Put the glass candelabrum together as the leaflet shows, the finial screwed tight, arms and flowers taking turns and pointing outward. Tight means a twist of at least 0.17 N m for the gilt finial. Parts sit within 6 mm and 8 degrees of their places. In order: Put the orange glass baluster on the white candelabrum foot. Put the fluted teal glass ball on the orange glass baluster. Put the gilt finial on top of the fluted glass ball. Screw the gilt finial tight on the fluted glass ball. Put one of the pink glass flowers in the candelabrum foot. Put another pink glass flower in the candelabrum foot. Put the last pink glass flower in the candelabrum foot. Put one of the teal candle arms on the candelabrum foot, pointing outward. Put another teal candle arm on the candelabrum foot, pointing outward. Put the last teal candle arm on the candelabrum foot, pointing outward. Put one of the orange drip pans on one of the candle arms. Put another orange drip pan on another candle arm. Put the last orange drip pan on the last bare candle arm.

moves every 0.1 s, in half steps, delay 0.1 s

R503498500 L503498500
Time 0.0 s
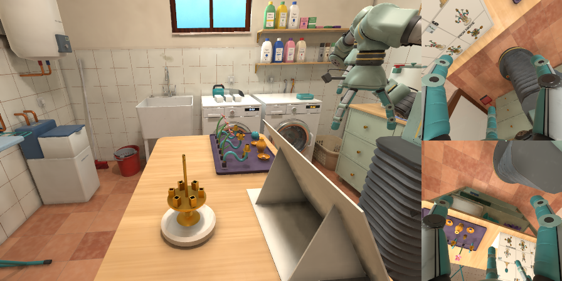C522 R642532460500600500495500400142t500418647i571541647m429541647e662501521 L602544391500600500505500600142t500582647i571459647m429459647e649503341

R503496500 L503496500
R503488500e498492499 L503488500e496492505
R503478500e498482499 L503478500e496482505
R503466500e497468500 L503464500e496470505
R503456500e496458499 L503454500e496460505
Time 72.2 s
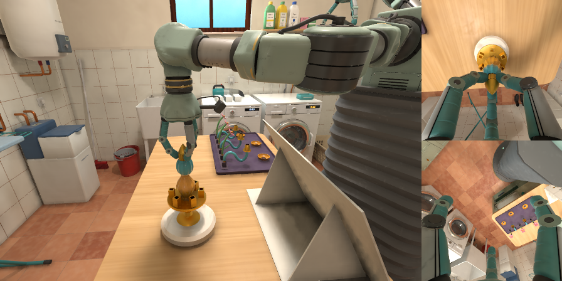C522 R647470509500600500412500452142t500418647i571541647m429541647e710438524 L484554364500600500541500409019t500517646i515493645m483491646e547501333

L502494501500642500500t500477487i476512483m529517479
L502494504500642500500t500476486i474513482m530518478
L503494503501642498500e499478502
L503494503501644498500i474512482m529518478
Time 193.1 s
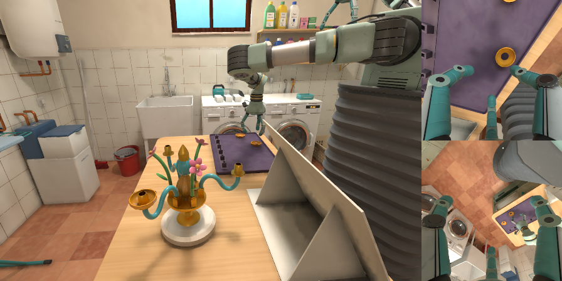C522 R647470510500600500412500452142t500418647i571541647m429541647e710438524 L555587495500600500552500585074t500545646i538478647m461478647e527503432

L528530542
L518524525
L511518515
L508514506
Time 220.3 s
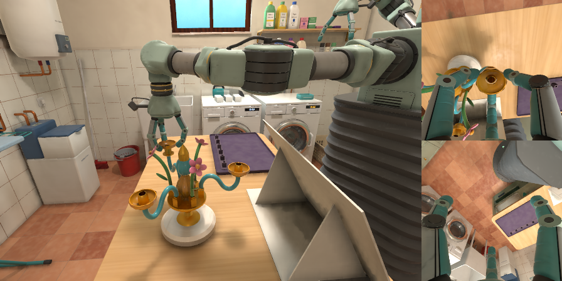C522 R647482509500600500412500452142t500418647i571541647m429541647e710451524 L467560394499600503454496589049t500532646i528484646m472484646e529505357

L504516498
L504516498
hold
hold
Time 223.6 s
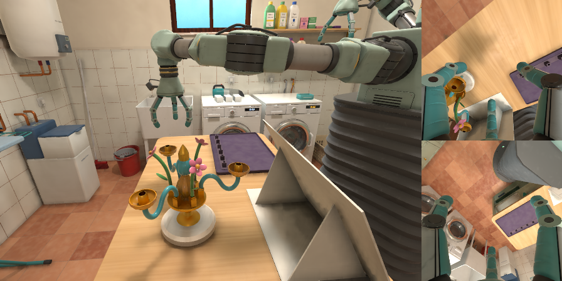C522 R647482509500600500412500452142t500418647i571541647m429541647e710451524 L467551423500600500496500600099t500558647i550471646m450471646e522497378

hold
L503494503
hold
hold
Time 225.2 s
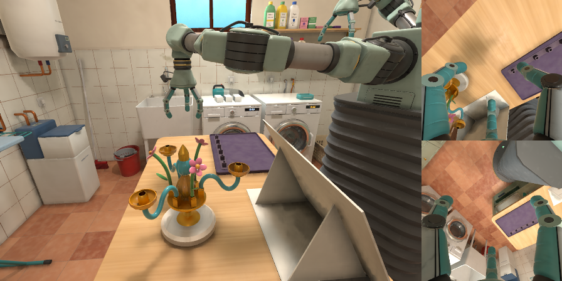C522 R647482509500600500412500452142t500418647i571541647m429541647e710451524 L478546434498600502505498600100t500558647i550471646m450471646e522496377

L607490581500520500500
L603488577497518497500
L589484565495516496500
L576484556495512496500
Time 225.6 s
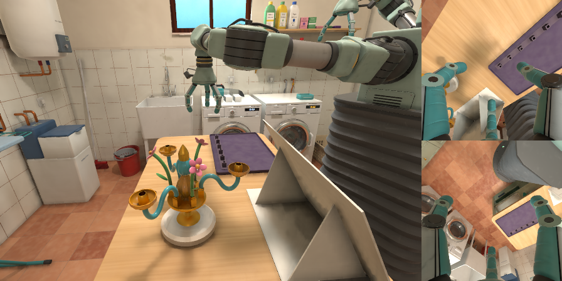C522 R647482509500600500412500452142t500418647i571541647m429541647e710451524 L496545448498600502516498599100t500558647i550471646m450471646e522494380

L556484539
L540488526
L522492514
hold
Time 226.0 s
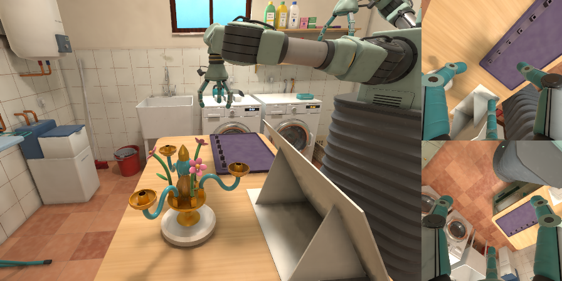C522 R647482509500600500412500452142t500418647i571541647m429541647e710451524 L506543456499600500522500598100t500558647i550471646m450471646e521492387

hold
hold
hold
hold
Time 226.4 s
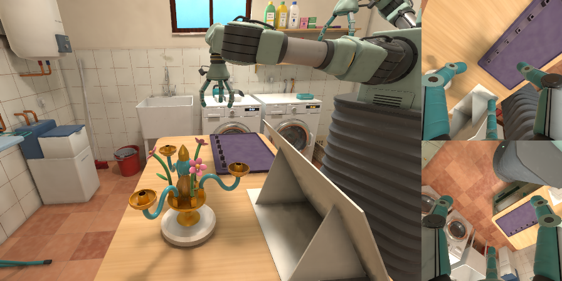C522 R647482509500600500412500452142t500418647i571541647m429541647e710451524 L507543457499600500521500598100t500558647i550471646m450471646e521492387

L504496498
hold
L504496498
hold
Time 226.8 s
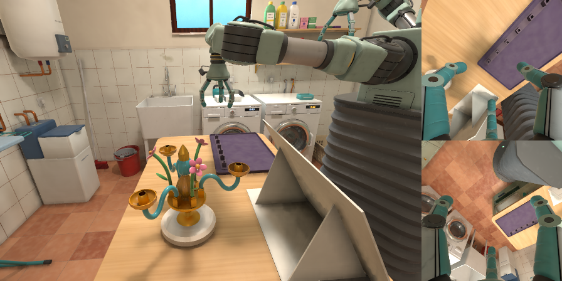C522 R647482509500600500412500452142t500418647i571541647m429541647e710451524 L507542457500600500522500598100t500558647i550471646m450471646e521492387

hold
hold
hold
hold
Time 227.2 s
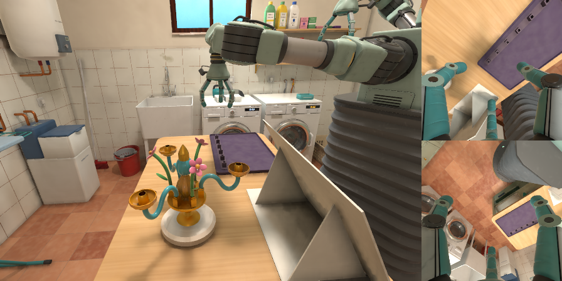C522 R647482509500600500412500452142t500418647i571541647m429541647e710451524 L507542457500600500522500598100t500558647i550471646m450471646e521492387

done
